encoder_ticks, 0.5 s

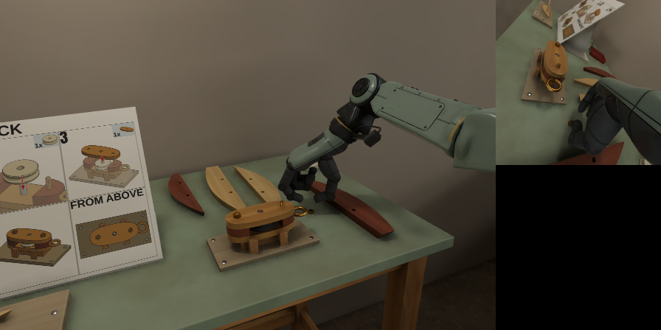R joints 53 30 66 33 -79 -65, 548 -423 27, 1 0 -100, 98 18 1, 10, tips 22 36 129, 24 77 130, 8 53 88, -13 49 79. Torso joints 726. Base. Camera 416 231 378, 36 -86 -36, -93 -36 -6
2651,2390,2799,2427,1151,1311,10,22,36,129,24,77,130,8,53,88,-13,49,79,726,0,0,2048

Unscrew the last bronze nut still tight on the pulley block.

2547,2285,3070,2218,1177,1780,9,22,36,129,24,76,130,8,53,89,-13,49,79,726,0,0,2048
